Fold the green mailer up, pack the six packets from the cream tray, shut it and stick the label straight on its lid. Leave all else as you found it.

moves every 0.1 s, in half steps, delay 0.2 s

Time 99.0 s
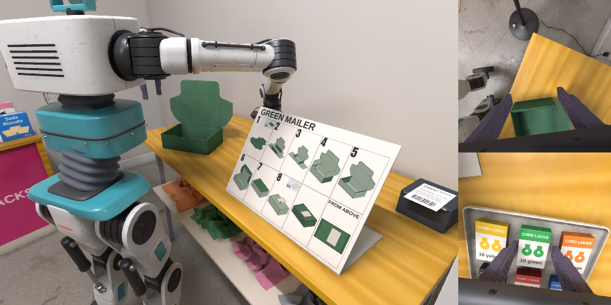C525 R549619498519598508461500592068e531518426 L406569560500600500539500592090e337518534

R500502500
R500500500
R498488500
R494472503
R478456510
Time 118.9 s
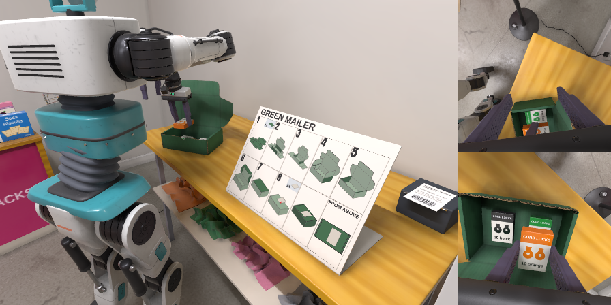C525 R442597539509598519408500540056e491512479 L406569559500600500539500592090e337518534

hold
R500528500
R500556500
R500566500
R500562500
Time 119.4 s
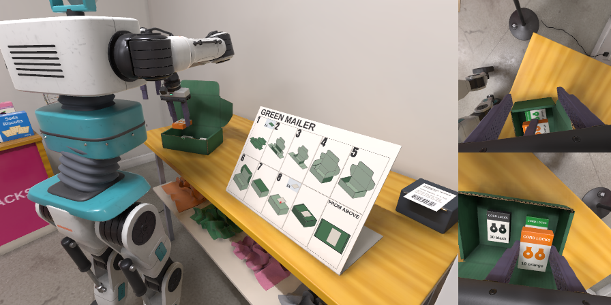C525 R442602539508598519408500539056e491516479 L406568559500600500539500592090e337518534

R500546500
R500526500502500500516e496508501
R500512498
hold
R500500500
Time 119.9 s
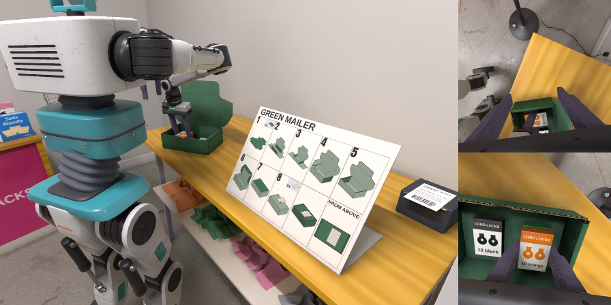C525 R442614539508598519408500539056e489521479 L406569559500600500539500592090e337518534

hold
hold
R502496500
R502482500
R504464499
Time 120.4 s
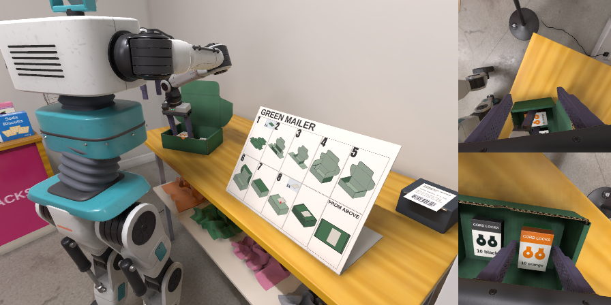C525 R442614539508598519408500539072e489521479 L406569559500600500539500592090e337518534

R515442495
R532430488
R557442477500504498500e551458470 Le500500500
R575464467500508498500e560464460
R588482461500512498500
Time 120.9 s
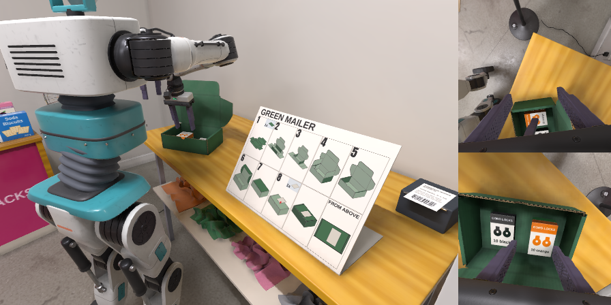C525 R449599536509598520409500540072e498512475 L406569559500600500539500592090e337518534

R594492459500514498500
R598496461502514498500
R600496460502514498500e560492433
R598496459500514498500e551488435
R598498459500514498500e548494432
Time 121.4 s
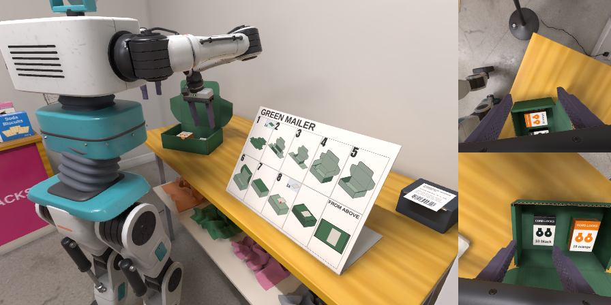C525 R476596525513597520414500551072e516509459 L406568559500600500539500592090e337518534

R599500465502516498500e540500435
R600502471504520497500e531498441
R600504479501522496500e525500448
R599504485501524496500e518502458
R601504487503526495500
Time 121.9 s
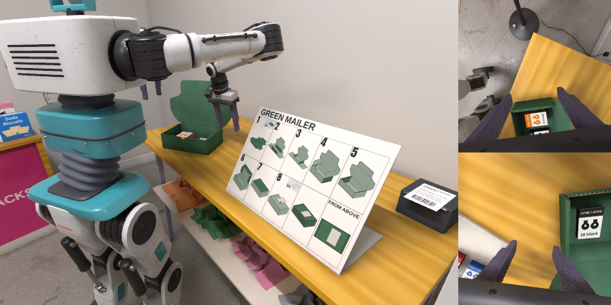C525 R503596516518596519424501565072e527508441 L406569559500600500539500592090e337518534

R605502486503526495500
R605504486503526495500
R603506486503526495500
R603508486503526495500e506502478
R606508488503526495500e504502487
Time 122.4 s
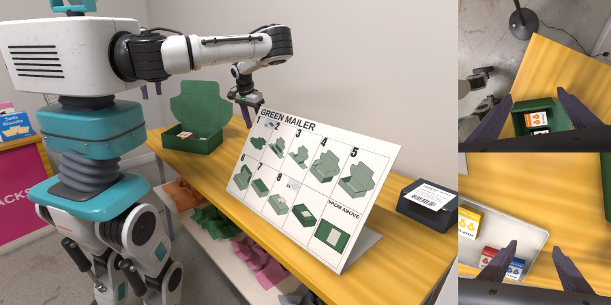C525 R532598512526595517443501582072e530510431 L406568559500600500539500592090e337518534

R608508489504524497500e502508491
R606514490504520497500e501510496
R602524491504512497500e499514504
R592532490502506498500
R568528491
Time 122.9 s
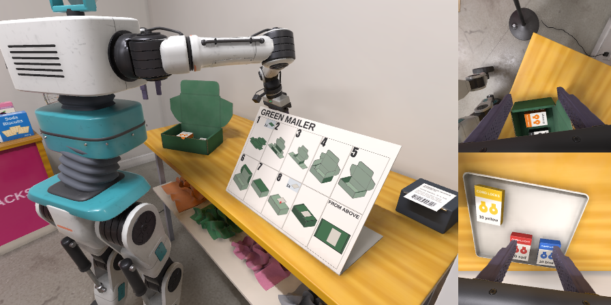C525 R561602509531594514460500592072e531512430 L406569559500600500539500592090e337518534

R542518494
R520508496
hold
hold
hold
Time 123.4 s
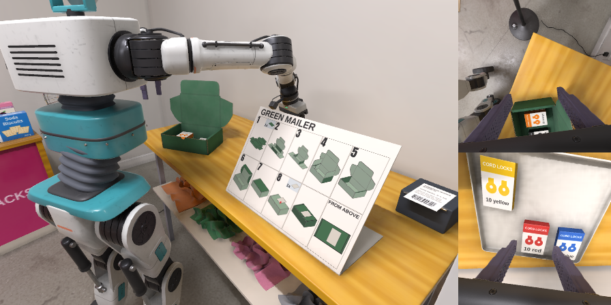C525 R572606508531594514461500592072e530516431 L406569559500600500539500592090e337518534

R507518503
R511538506
R509546504
R505540503
R502534502
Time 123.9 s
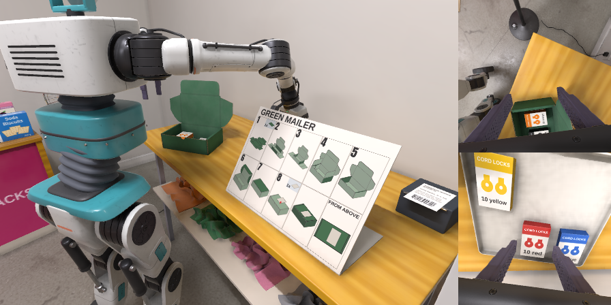C525 R574613508531594513461500592072e529519434 L406569559500600500539500592090e337518534

R500526500
R500514500
hold
hold
R500500500500500500473
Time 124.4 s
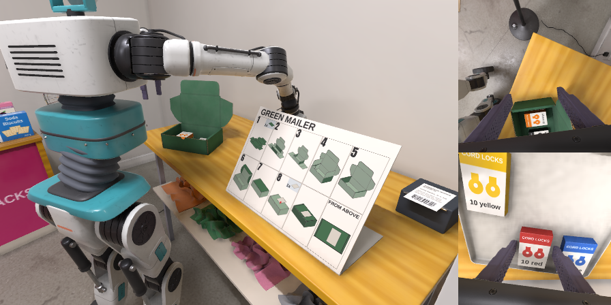C525 R574618509531594514461500592072e528523436 L406569559500600500539500592090e337518534

hold
hold
hold
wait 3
R498488498
R494474499
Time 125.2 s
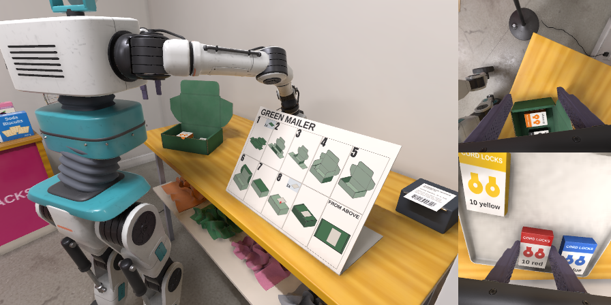C525 R574618509531594514461500592056e528523436 L406569559500600500539500592090e337518534

R476462503e506468491
R454454505e508462488
R431452509e507470484
R414458508498498500500e506476487
R408464510498492500500
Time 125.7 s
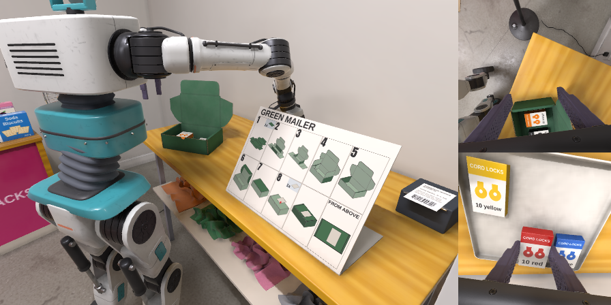C525 R567609509532594514461500592056e530515432 L406569559500600500539500592090e337518534

R406472510498484500500
R402480511500476502500
R398486511500472502500
R398490509500470500500e497488507
R398490509498470500500e496486513
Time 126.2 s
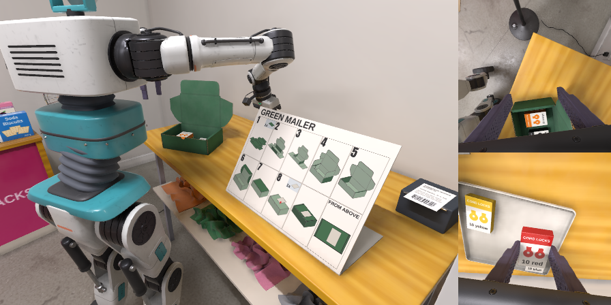C525 R540601512530594518448500585056e531512430 L406569559500600500539500592090e337518534

R398490511498470502500e495492517
R396490512500470502500e492496524
R398492511500470500500e488496533
R399494513500470500500e488494533
R401494515500474502500e483496540
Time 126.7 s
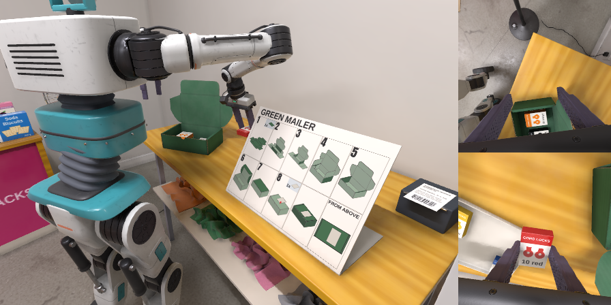C525 R512598515523594526426500567056e529509436 L406569559500600500539500592090e337518534

R404494521498476502500e479496549
R406498528498480500500e469498563
R403504535500484500500e461506571
R404504539500486500500e456506570
R407502536500486502500e453502564
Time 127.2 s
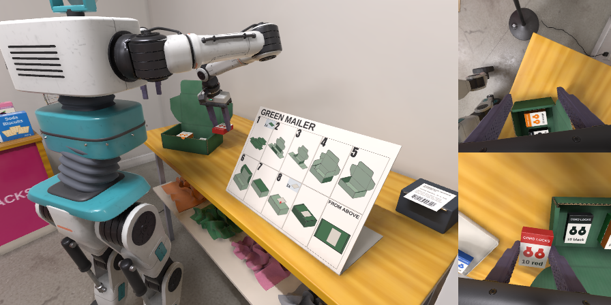C525 R485597521517594530412501548056e521509452 L406568559500600500539500592090e337518534

R426502528502488502500
R451502522502492502500
R476500513
hold
R500500500500500500500
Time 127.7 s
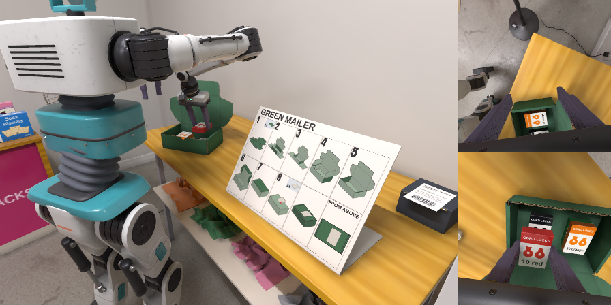C525 R465598529513594532408500539056e512510464 L406569559500600500539500592090e337518534

hold
R500504500
R500526502
R500550502
R500562500
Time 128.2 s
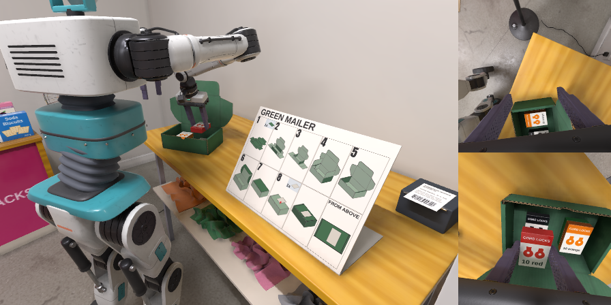C525 R464600529513594531408500539056e511512464 L406568559500600500539500592090e337518534

R500560500
R500544500e493520505
R500526500500500500514
R500510500
hold
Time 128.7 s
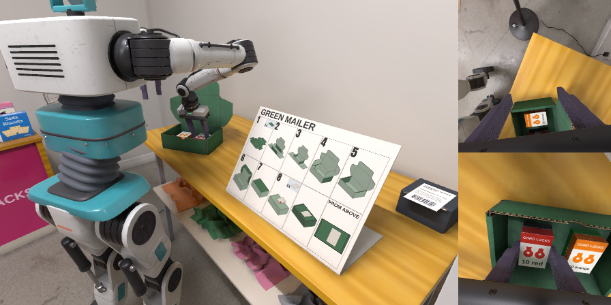C525 R465613530513594532408500539056e509519466 L406568559500600500539500592090e337518534

hold
R500498500
R502482500
R506462499
R515442493
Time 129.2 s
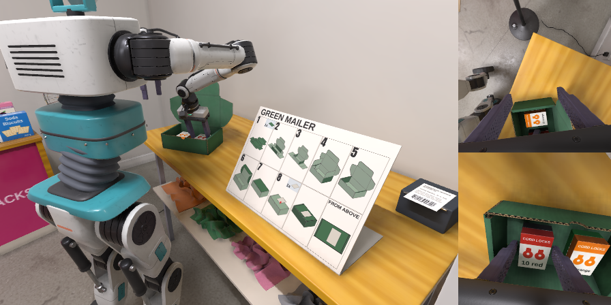C525 R465612529513594531408500539070e509518466 L406569559500600500539500592090e337518534

R530430486500502500500
R553442478498508500500e533462461
R574462470496514501500e539468450
R587480465494520501500e540482443
R595492463492524500500e535492447
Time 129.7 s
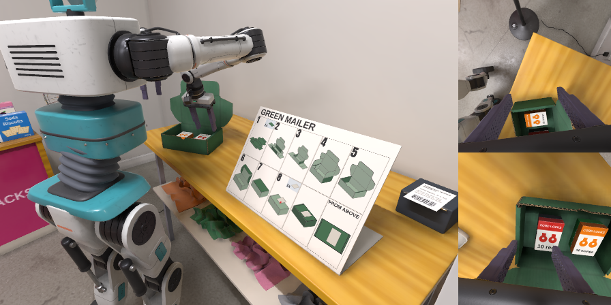C525 R476598525515594530410500544070e518509456 L406568559500600500539500592090e337518534

R597498465494524499500e532498445
R598496471500524498500e528496446
R601496474503526495500e524494446
R602494480505526493500
R600496481507526493500
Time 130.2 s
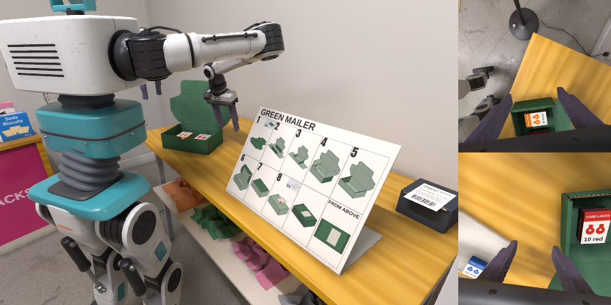C525 R503596516522595524423502564070e527507440 L406569559500600500539500592090e337518534

R601496483507526493500
R599500493507524493500
R597502506507522493500e504500487
R596506522505520493500
R594508535505518493500
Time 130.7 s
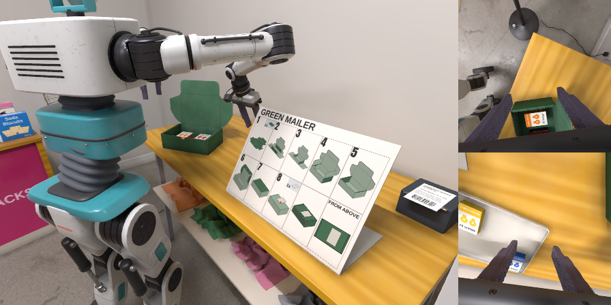C525 R531596513533592523440501580070e530509430 L406568559500600500539500592090e337518534

R593514539505518493500
R591518541507518495500
R583528539505514495500
R572534533503508495500
R550534525
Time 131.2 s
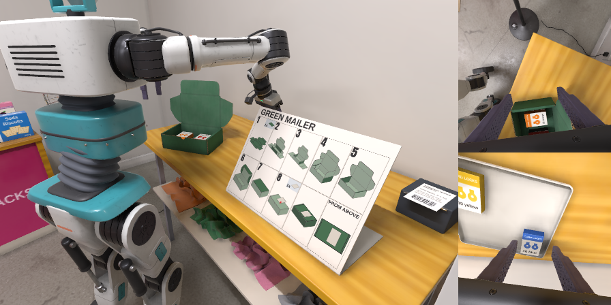C525 R557600523541589520455500589070e527513439 L406569559500600500539500592090e337518534

R532528516
R514516510
R503506504502500500500
hold
hold
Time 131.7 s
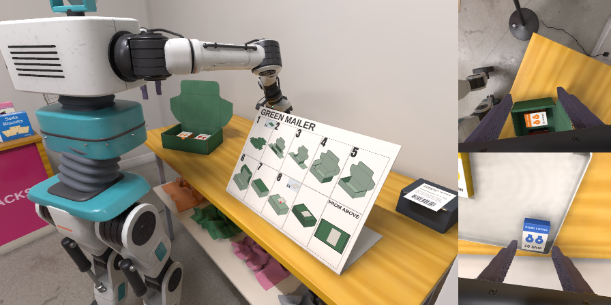C525 R565606527542588521456500590070e525518444 L406569559500600500539500592090e337518534

R507518503500500500495
R514536508e488518521
R512542508e486522523
R505540505e488522521
R501534504
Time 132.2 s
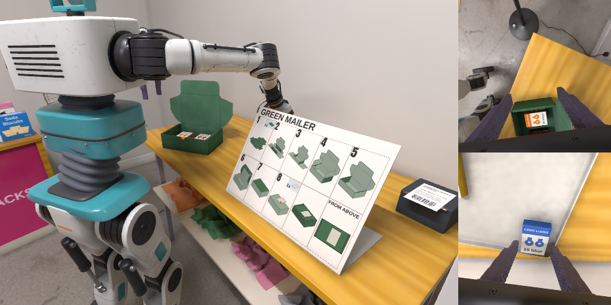C525 R567612528542588521456500590065e523522447 L406569559500600500539500592090e337518534

R498526502
R498514500
hold
R500500500
R500500500500500500480
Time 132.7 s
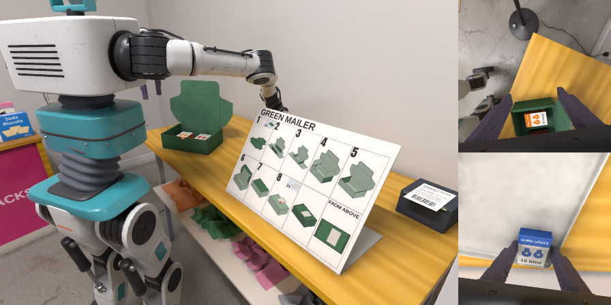C525 R567618529542588521456500590065e521525449 L406569559500600500539500592090e337518534

hold
hold
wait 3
R500498500
R500486500
R500470498
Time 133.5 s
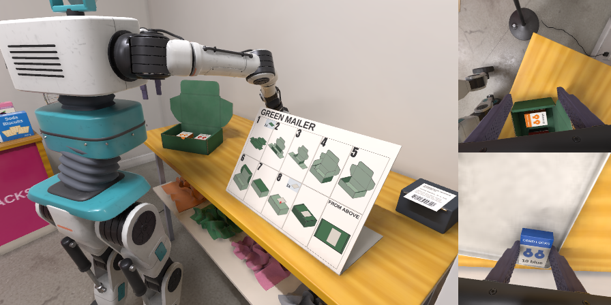C525 R567618529542588521456500590056e521525449 L406569559500600500539500592090e337518534

R484452491
R464440484
R444440476500498500500
R429448469498494500500
R417462463498488500500e520464453 Le500502500
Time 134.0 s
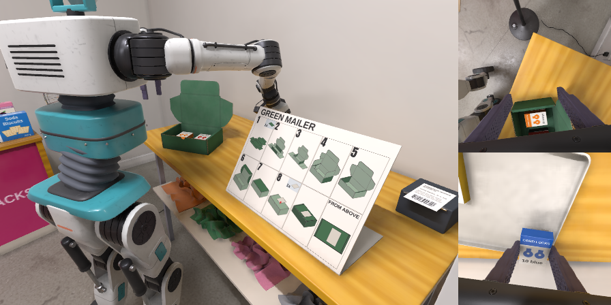C525 R559605525542588522455499590056e526516442 L406569559500600500539500592090e337518534

R410474458498482500500e517470450
R408480455498480500500e514482455
R408484457498478502500e512492457
R406488469498476502500e507492472
R403492484498476500500e501492496
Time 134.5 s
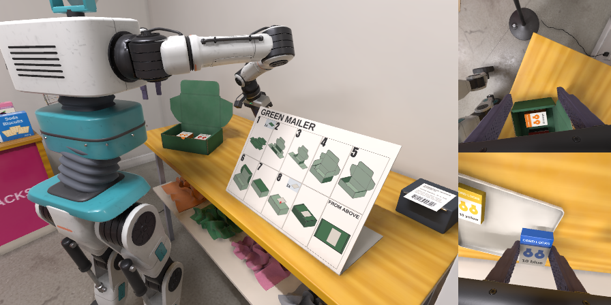C525 R535597514538588528441500581056e531510429 L406568559500600500539500592090e337518534

R400496501498474500500e497498515
R399500513500472500500e492498532
R399502515500470500500e488498541
R399502517500470502500e487500539
R400502521500476502500e480502553
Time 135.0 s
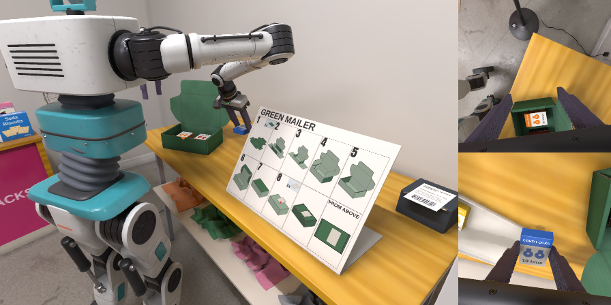C525 R508596514530588537422501563056e529509434 L406568559500600500539500592090e337517534

R401502525500480500500e475502562
R403502535500484500500e467504572
R406504541498490502500e454504580
R406502542500492502500
R406500541500492500500
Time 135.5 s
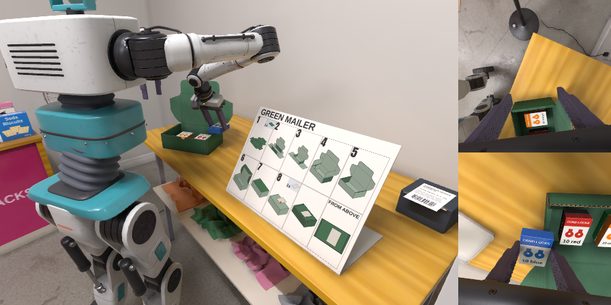C525 R481597523523588541413500549056e521510452 L406569559500600500539500592090e337518534

R406502539500492500500
R406502541500492500500e435510565
R404500541502492502500e432504560
R408500538502494502500e431504554
R426500530500494500500
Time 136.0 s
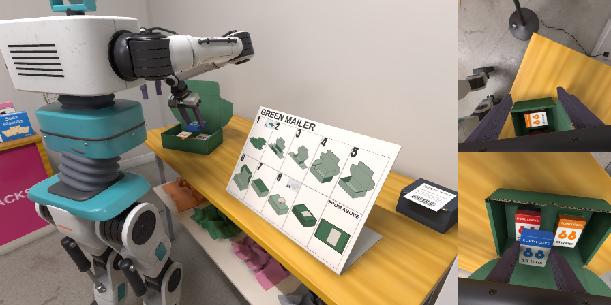C525 R454597534520588542409500542056e503512471 L406569559500600500539500592090e337518534

R447500522500494500500
R472500512
hold
hold
hold
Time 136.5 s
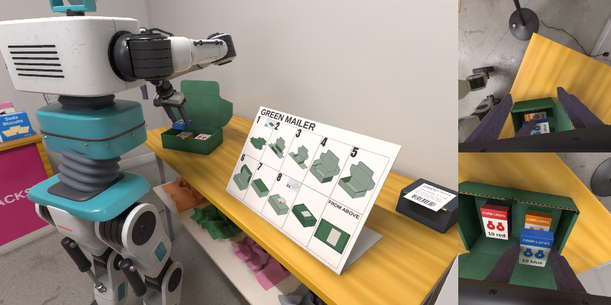C525 R442597539518588543408500539056e493514478 L406569559500600500539500592090e337518534

R502522500
R502542500
R500546500
R500538500
R500526500
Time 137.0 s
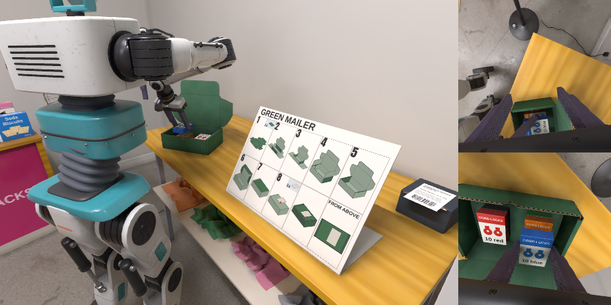C525 R442604539518588543408500539056e492518478 L406569559500600500539500592090e337518534

R500516500500500500516
R500506500
hold
hold
hold
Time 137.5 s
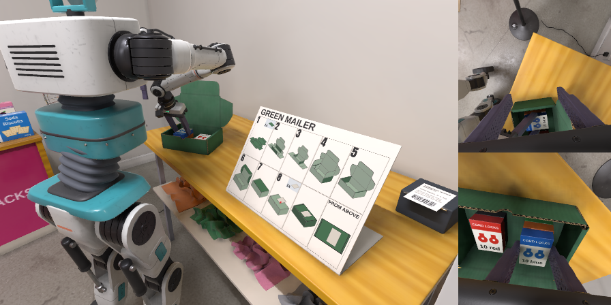C525 R442608539518588543408500539056e492521478 L406569559500600500539500592090e337518534

hold
R500498500
R502484500e504486499
R507466497e513470495
R526454489498496500500
R545452479496490501500
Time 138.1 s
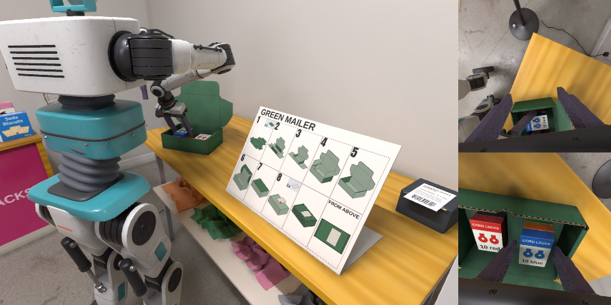C525 R442606539518588543408500539072e493518478 L406568559500600500539500592090e337518534

R565466467492480502500
R580482458488470500500
R585492455484464499500e579470424
R587496457482462499500e567472424
R587496457484462501500e563480417
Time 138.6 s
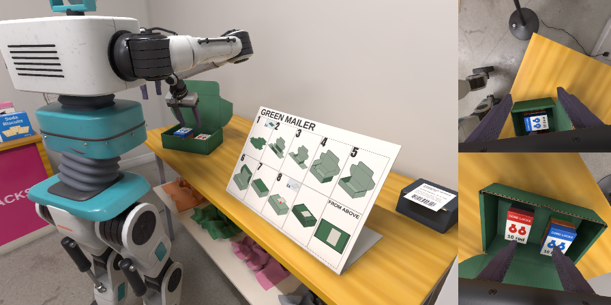C525 R459597531510591540402502521072e513509462 L406569559500600500539500592090e337518534

R591496452484462501500e552486419
R591498452484460499500e542490423
R591500454484458499500
R589502454485450499500
R589504454489442498500
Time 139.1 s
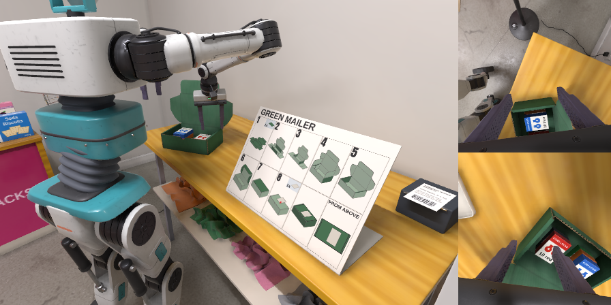C525 R483596518497596527401502483072e527506440 L406569559500600500539500592090e337518534

R589504454496432499500
R589506456500426498500
R587508457500422498500e509506460
R585508457500422498500
R588504459500422498500
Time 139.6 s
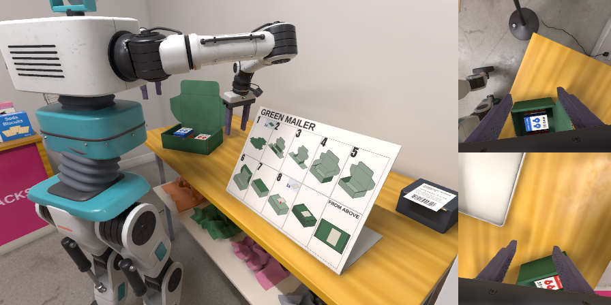C525 R508597505485598515429500430072e532509424 L406569559500600500539500592090e337518534

R590502458500422498500
R588504459500422500500
R587506457500424500500
R587508457500430498500e498506513
R587514453500440498500e498502511
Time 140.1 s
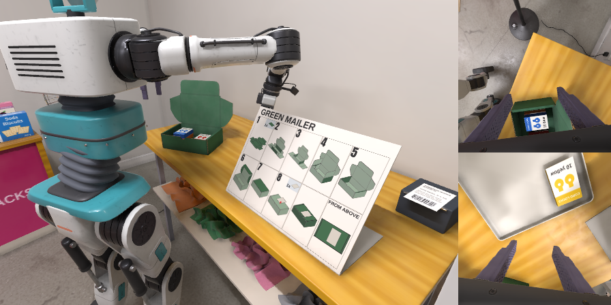C525 R532598494478598501495500400072e532512422 L406569559500600500539500592090e337518534

R581524456502460498500
R576532463500480498500
R560528472500492498500
R537522483
R519510492
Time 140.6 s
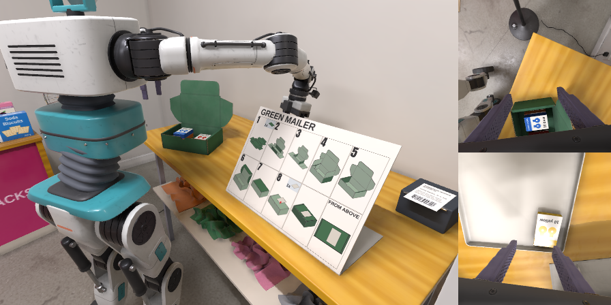C525 R555604482479598493534500406072e531516426 L406569559500600500539500592090e337518534

R506502499
hold
hold
R497522496500500500496
R492544491
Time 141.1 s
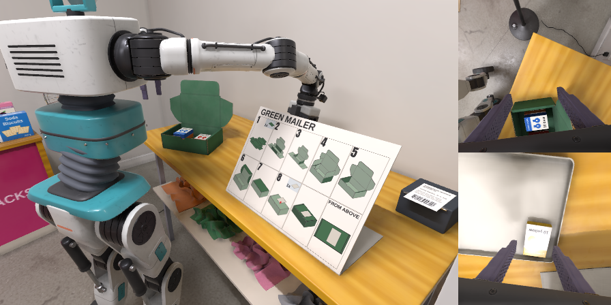C525 R558606480480598493535500406072e531517426 L406569559500600500539500592090e337518534

R493550493
R497546496500498498506
R500538498
R500528498500500500477e496504511
R500516500e497502507
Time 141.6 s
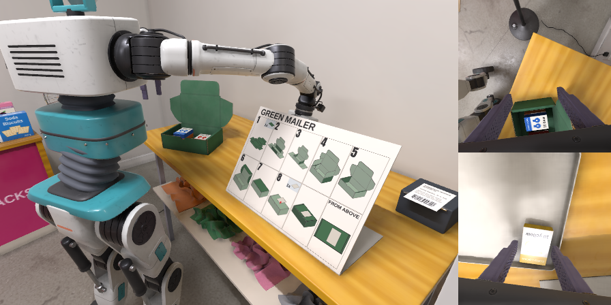C525 R557617479481598492535500406068e531522427 L406569559500600500539500592090e337518534

hold
hold
hold
hold
R500498500
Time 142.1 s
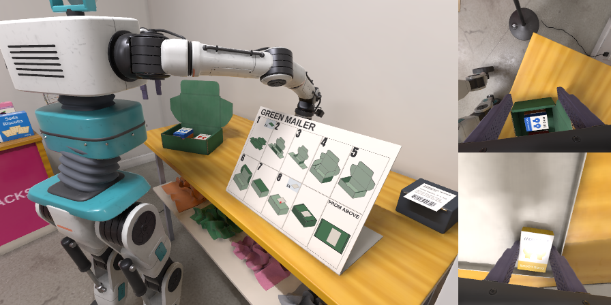C525 R557620479480598493535500406056e530523428 L406569559500600500539500592090e337518534

R500486500
R496474503
R478458510
R457448520
R439448532500502500500
R428456540500508500500e502470500
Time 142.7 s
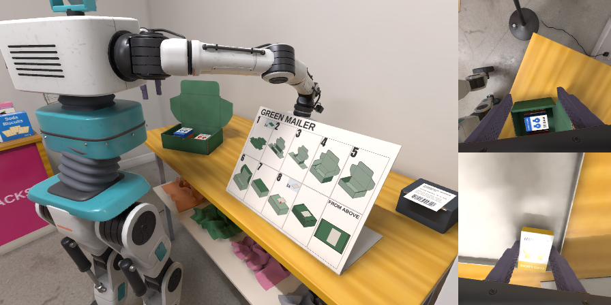C525 R554613481481598493535500406056e532518425 L406569559500600500539500592090e337518534

R426466541500526500500e502478502
R426476539500546502500e503486493
R430486536500564502500
R432488538500574502500
R430490538500576502500
